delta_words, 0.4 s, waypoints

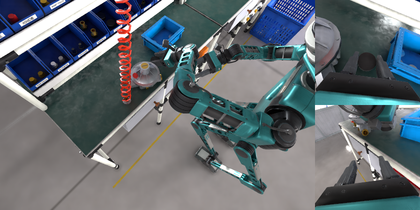R 219 740 525, -88 39 -26, -28 0 96, 62. L 16 719 571, -72 62 31, 40 0 92, 49. Camera 944, 3 91 40, 100 -4 0

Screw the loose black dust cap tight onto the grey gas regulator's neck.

R right 0 L left 2 up 97 near 17 ccw 14 close 10
